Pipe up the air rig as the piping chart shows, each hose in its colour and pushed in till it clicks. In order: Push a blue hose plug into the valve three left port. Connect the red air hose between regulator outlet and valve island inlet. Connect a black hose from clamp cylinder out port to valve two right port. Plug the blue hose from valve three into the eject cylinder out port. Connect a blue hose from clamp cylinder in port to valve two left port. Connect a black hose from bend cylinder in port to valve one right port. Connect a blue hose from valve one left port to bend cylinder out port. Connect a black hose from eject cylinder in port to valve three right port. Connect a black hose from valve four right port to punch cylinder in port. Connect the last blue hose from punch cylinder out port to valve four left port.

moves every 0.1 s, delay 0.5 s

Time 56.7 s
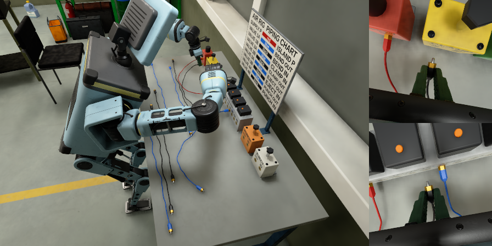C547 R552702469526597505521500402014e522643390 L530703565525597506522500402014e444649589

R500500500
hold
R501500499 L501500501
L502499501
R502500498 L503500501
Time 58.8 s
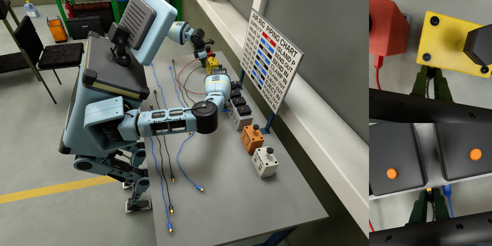C547 R558706469524597506522500402014e523646393 L537705566524597505521500402014e451651587

L510499503
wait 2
R506499500 L507500502
R502499499e500494497 L504500501
R499499498 L501500500e494497503
R496499498 L498499500
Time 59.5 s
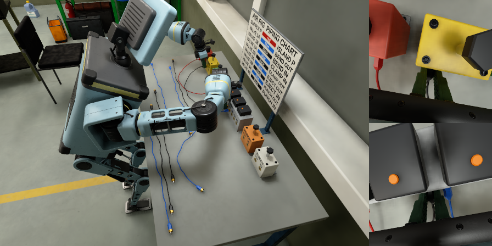C547 R558706469524597505522500402014e523646393 L537705566523597505521500402014e451651586

L498499500
R496499498
hold
hold
R496499498500500501514 L498499499500500500514
R496499498500500501508 L498499499500500500508
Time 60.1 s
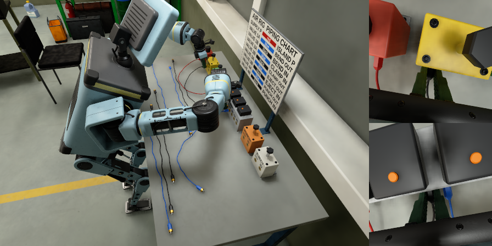C547 R558706469526596506521500402014e522644392 L537705566525597506522500402014e450650587

hold
R500499499
hold
hold
hold
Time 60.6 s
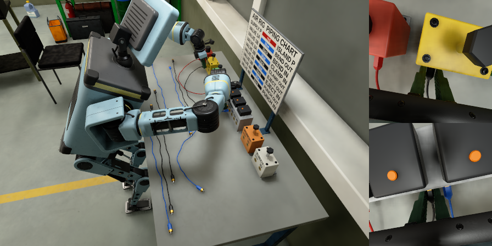C547 R557706469526596506522501402028e522644392 L536705566526597506521500402022e449650587

hold
R498492500 L498493500
R495485499 L496485500
R489479493500501500500 L488478501500498500500
R483479486500503500500 L480478502500495500500
R479484475500505500500 L476483505500489500500
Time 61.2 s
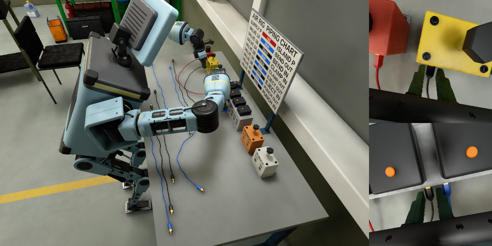C547 R557705469525597506521500402022e522644392 L536705566525597506522500402022e449650587

R477491465500508500500 L474491508500484500500
R478495459500509500500 L475496510500483501500
R479497457499510501504 L476498510500483501504
R481499457499510501500 L477498511500482500500
R482499457500510500500 L477499511500482500500e482499505
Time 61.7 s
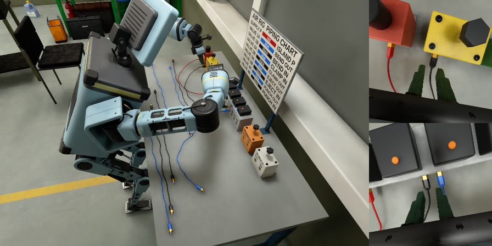C547 R550696462526596505517500402022e521638384 L528695567525596508530500405022e443647590

R482499456500511500500 L478500510500483500500e483498504
R482500455500511501500 L479500510500483500500
R484502455499511501500 L479500511500483501500
R486502455499511501505 L479500511500482501505
R486502453499511501500 L479502511500482500500
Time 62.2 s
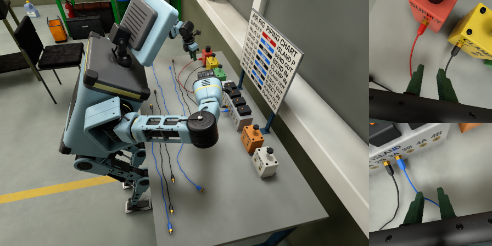C547 R540694442527596501501500400026e516636363 L516694572522596515557500418026e432647594

R486502452500511500500e471506460 L480502511500483500500
R486502452500511500500 L481502512500483500500
R487501453500511500500 L482502512500483500500
R487503454499511501500 L482504512500482501500
R488503455499511501500 L483503512500482500500
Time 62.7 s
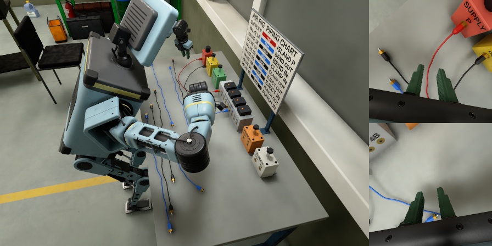C547 R531694417526597495480500402031e505640341 L505694578515597521581500442031e424649595

R489504454500511500504 L484504512500483500504
R491505453500512500500 L485504511500483500500
R492507453499512500500 L485505512500482500500
R494508454499511500500 L486506513500483500497
R495506461500510500503e465517488 L489506512500486500500
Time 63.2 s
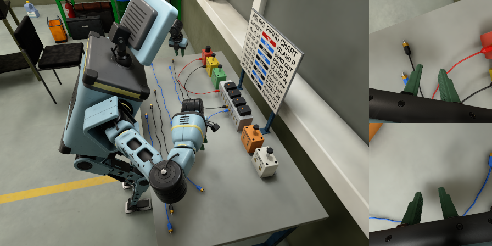C547 R523696391524597490460500408031e485646321 L494696585507597525596500472031e417650596

R497504469500508500497e474514492 L492505509500488500500
R498503477499506500500e482509496 L495503506500491501500e499499500
R498502484499504500500 L498502505500494500500
R499501492500502500500 L499502503500497500500
hold
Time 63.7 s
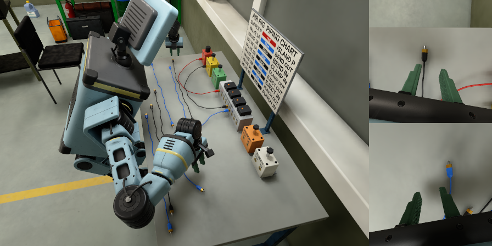C547 R519699366521597485441500419035e462656310 L486698592499597526600499504032e412652597

hold
hold
R501505498500499500500
R502510497500498500500
R503515496500498500500
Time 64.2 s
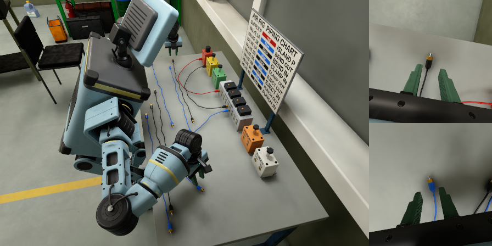C547 R517700356520597483435500424032e456659309 L484700594496597526599500517032e411652597

R504519497500498500500
R503520498500498500500
R501519499
R500515500
R500512500
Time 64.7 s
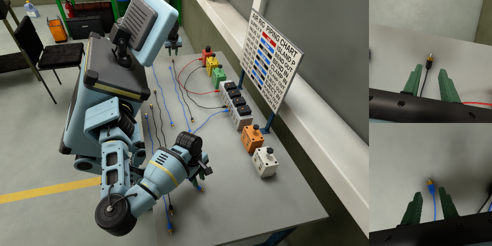C547 R518704355520597484437500423032e455659308 L484700594496597526599500516032e411652597

R500506500
hold
hold
R500500500500500500468
hold
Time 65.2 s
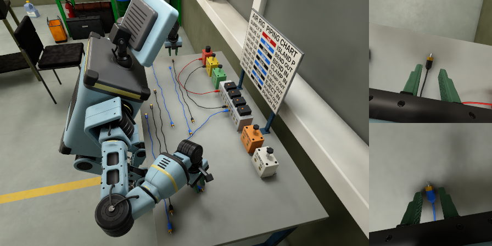C547 R519713355521597484438500422032e454659308 L484700594496597526599500516032e411652597

hold
hold
hold
hold
R502493501500498500500
R504485502500496500500
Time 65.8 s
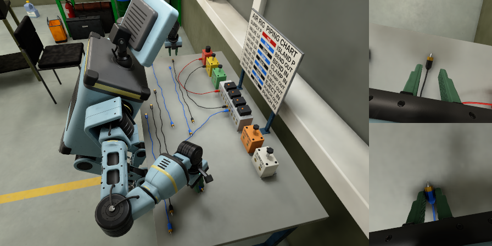C547 R519714355521597484438500422014e454659308 L484700594496597526599500516032e411652597

R510480505500493500500
R516478508500490500500
R523481512500487500500
R528485515500485500500
R532489517500484500500
R533492518500483500500
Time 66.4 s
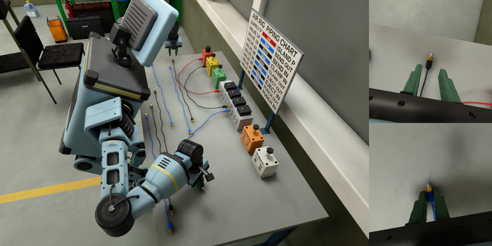C547 R520710355521597485441500419014e456659309 L484700594496597526599500516032e411652597

R533495519500483499500e528487512 Le500501500
R532496518500484499500e526488512
R532498518500484499500e525490514
R531501518500483500500e524492514
R529501516500483500500e513496508 Le500497500
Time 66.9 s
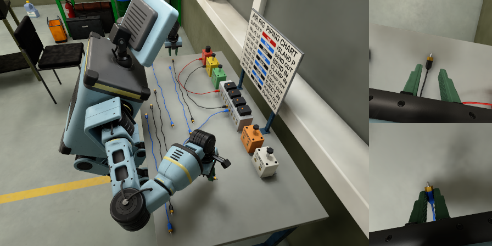C547 R535701363524597491465500406014e470654313 L484700594496597526599500516032e411652597

R527504516500484500500e520495514
R529508516500484500500
R531509516500486499500
R529508513500491499500
R525507509500496500500
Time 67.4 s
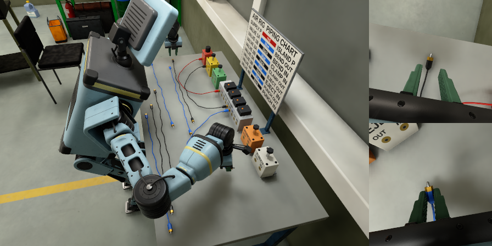C547 R554700374526597500500500400014e484649320 L484700594495597526599500516032e411653597

R520505505
R514504503
R506502502500500499500
hold
R500500500
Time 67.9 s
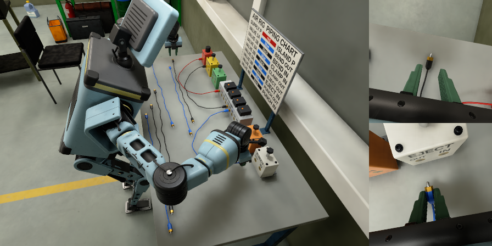C547 R568704381525597505521500402014e496648329 L484700594496597526599500516032e411653597

hold
hold
hold
R501501501
R503501501
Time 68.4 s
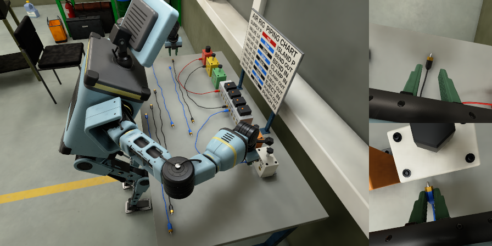C547 R573705382526596506521500402014e498648332 L484700594496597526599500516032e411653597

R504501501
R504500502
R505500502
R505500501
R505500501
R506500501
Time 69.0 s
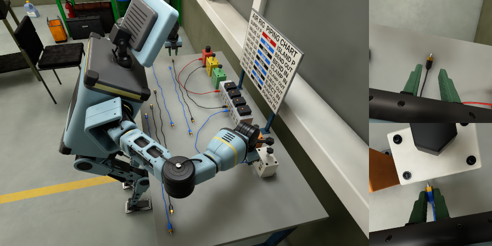C547 R574706382526596506521500402014e499648332 L484700594496597526599500516032e411653597

R507500501
R508500502
R509500502
R509500502
R507500502
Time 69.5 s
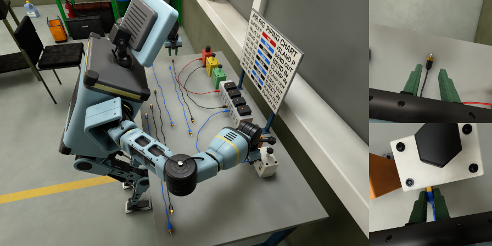C547 R576706383525597505521500402014e501648334 L484700594496597526599500516032e411653597

R508500502
R509500502
hold
hold
R506500501
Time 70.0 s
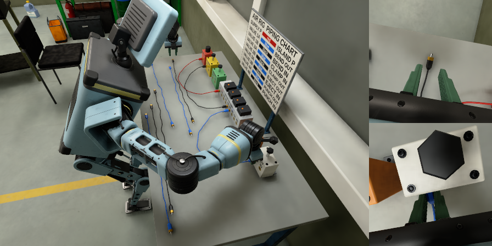C547 R577706383524597505521500402014e502648336 L484700594496597526599500516032e411653597

R503500501
R500500500
R498500500
R498500500
R498500500
hold
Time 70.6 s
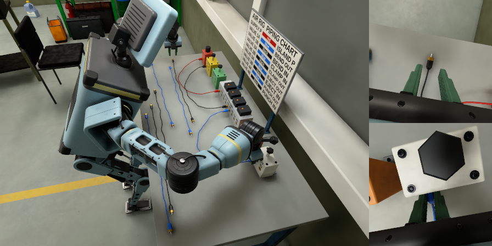C547 R577706383524597505521500402014e502648335 L484700594496597526599500516032e411653597

hold
R498500500500500501515
R498500499500500501508
hold
hold
hold
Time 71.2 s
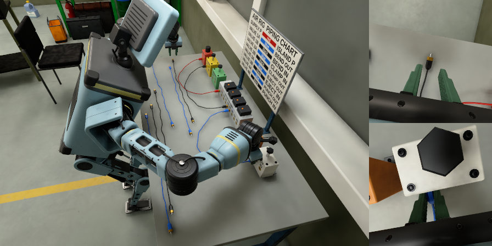C547 R578706383526596506521500402014e501648334 L484700594496597526599500516032e411653597

hold
R498492500 L500500499
R494484499e496491497 L499500497
R486479501500502500500 L499500495
R479478505500505500500 L498500494
R471484511500511500500 L498500493500499500500
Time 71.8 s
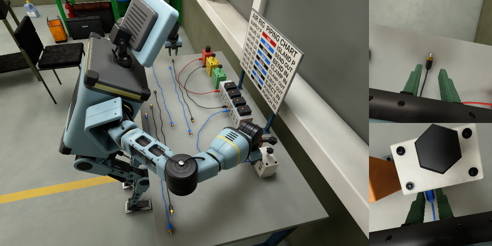C547 R577706383525597506521500402022e501648334 L484700594496597526599500516032e411653597

R466489515500516500500 L498499492
R465493518500518500500 L498500492
R468496519500518501504 L498501492
R471498519500518501500 L498501492500499500500
R473499519500518500500 L499500492
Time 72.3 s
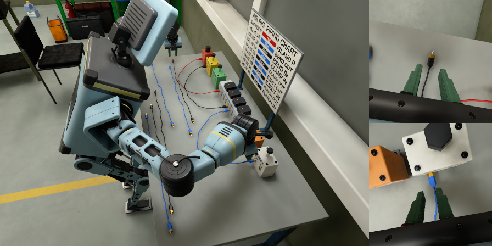C547 R568696385526596503512500401022e497644331 L483700592496597526599500517032e411652597

R473500520500518500500e508492510 L499500492
R473500520500518501500e509490512 L498500492
R473501520500518501500e510491513 L498500492500499500500
R473502519501518500505 L499500492
R474501519501519500500 L499499492
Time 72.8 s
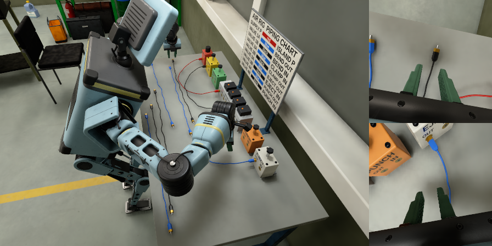C547 R550694395526596494478500402026e498642332 L482700587496597526598500518032e412652597

R474502520500519501500 L498500492
R475502521500518501500 L499500492500499500500
R476503521500518500500 L499501492
R477504520500518500500e513492524 L499501491
R478504521500518500504e512491526 L498500491
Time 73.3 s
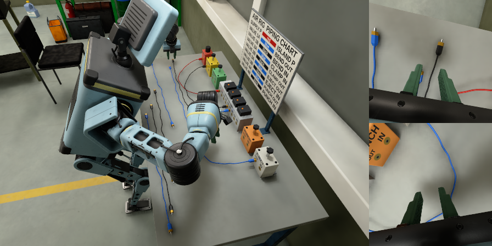C547 R536694406523596486446501416031e503637339 L481700583495596526598500519032e412652597

R480503522501518500500 L498500492
R480504523501519500500 L499500493500499500500
R482505522500519500497 L499499492
R483507521500518501500 L498501492
R486506519501515501500 L498501493
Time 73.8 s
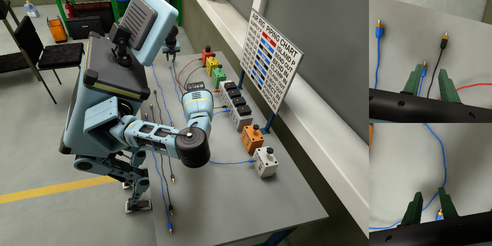C547 R523696418516596479421500439033e511633353 L481700578495596526598500520032e414652597

R489505516501512500500 L499500494
R492505512500509500500 L499500496500499500500
R494504508500506500500 L499500498
R497502504500503500500
L500500499
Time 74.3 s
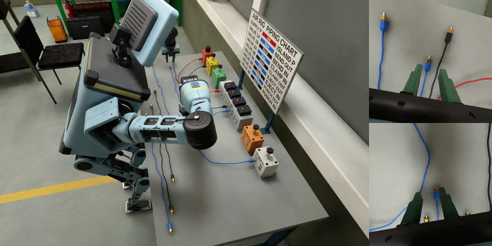C547 R513699430508597475405500469032e516633367 L480700574495596526598500521032e415652597

hold
hold
R501505498500500500503 L500505502499500500503
R501510497500500500496 L500510504500500500495
R501515496e501505498 L499515506
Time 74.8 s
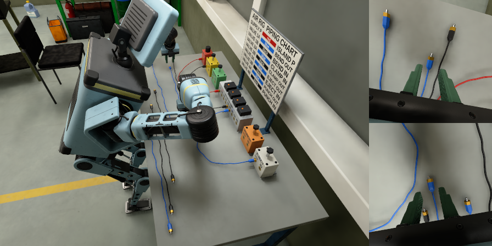C547 R510700434506597475402500479032e518633372 L479700573495596526598499522032e416652597

R501519496500499500497e502507498 L500518505500500500500
R500521497e503510499 L500520503
R500520498 L500520501
R500516499 L500517501
R500510500 L500512500
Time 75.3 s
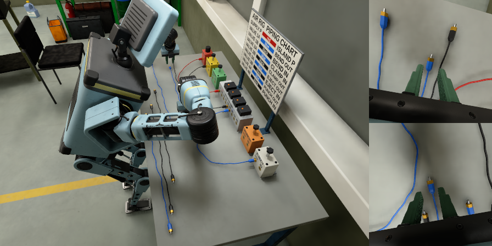C547 R511704432506597475402500479028e518635372 L479704574495596526598500522027e415653597

R500505500 L499506500500500500503
L499502500
L500502500500500500496
hold
R500500500
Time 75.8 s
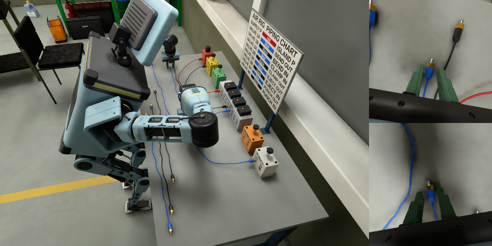C547 R511714431506597475402500478027e520640372 L479714575495596526598500522028e414654597

R500500500500500500473 L500500500500500500474
hold
hold
hold
hold
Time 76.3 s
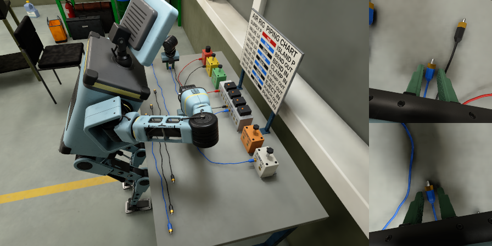C547 R511714431506597475402500478027e520640372 L479714575495596526598500522026e414655597

hold
R500492501500498500500 L501492499500502500500
R501482502500496500500 L502482498500504500500
R501472504500494500500 L502472497500507500500
R501465506500490500500 L503464495500510500500
R505461510500486500500e494477504 L509461493500513500500
R510462514500484500500 L516462492500516501500e514486498
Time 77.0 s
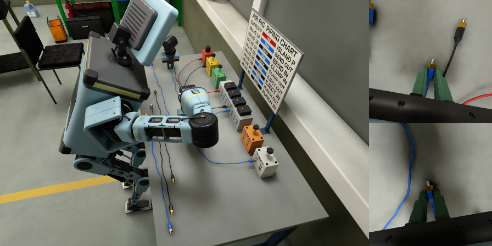C547 R511714431506597475403500478014e519639372 L479714575494596526598500521014e414654597

R514466517500483500500 L521466493500518501500e518484497
R517470518500482500500 L524471493500518500500
R519474519499482500500 L525475493500518500500
R520478520500482500500 L525478492500518500500
R520485520500482500500 L524484492500518500500
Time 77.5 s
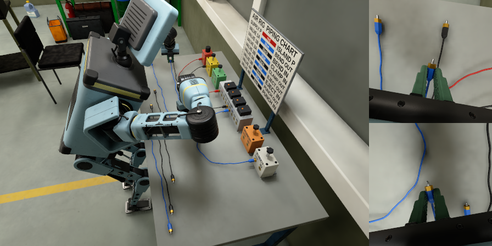C547 R512696435511597477409501459014e517629373 L482696572500596526600499503014e417650596

R520489519500483499500 L524489492500517500500
R517493519500483499500 L523494491500517500500
R516496519500482500500e501499511 L522496489500518499500
R515497519500482500500 L521496489500518499500
R515497520501482500500 L522495490500518500500
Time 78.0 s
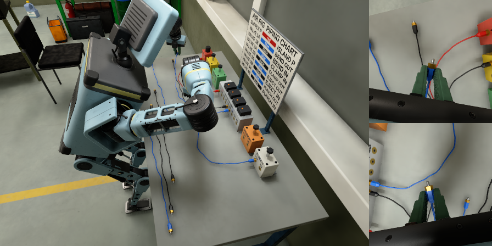C547 R523681447518597482430500429014e517626380 L497681567509597525594500465014e428643594

R515498521501482500500 L522496490500518500500
R515498520500482499500 L522497489500518500500
R514498519500483499500 L522498490500517500500
R515498518500483500500 L521498490500517500500e513495494
R515502517500482500500 L520502491500518499500
